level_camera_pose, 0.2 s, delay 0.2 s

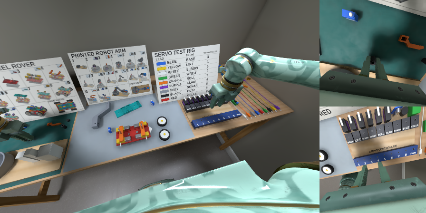R 268 394 322, 0 100 0, 97 0 26, 31. L -659 514 204, 0 100 0, 96 0 26, 15. Base. Camera 535, 0 78 62, 100 0 0
R567598331500600500597500526031 L335629301500600500596500526015 B500500500

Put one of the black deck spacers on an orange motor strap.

R567598331501600500597499526031 L336624301500600500596500526008
